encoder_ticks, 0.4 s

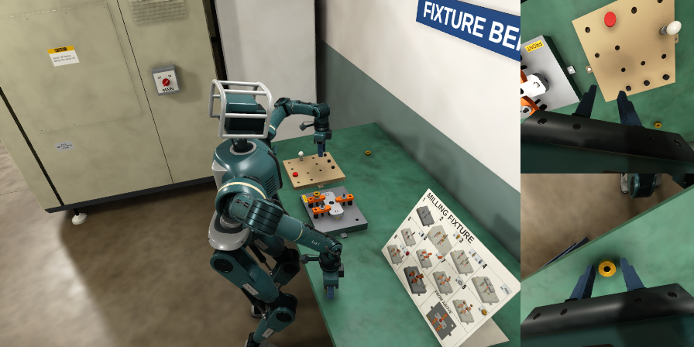R joints -33 132 2 123 106 -41 35, 349 -345 18, 0 0 -100, -8 100 0, 46. L joints 90 79 -70 130 103 -105 -140, 318 309 163, 0 0 -100, 22 97 0, 38. Torso joints 369. Base. Camera 344 -1155 1085, -18 80 -57, 98 15 -11
1669,3551,2066,3446,3256,1576,2442,46,3069,2941,1249,3530,3219,856,460,38,369,0,0,2048

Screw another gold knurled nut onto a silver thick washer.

1666,3548,2068,3446,3250,1575,2446,6,3068,2941,1248,3530,3218,857,460,38,370,0,0,2048
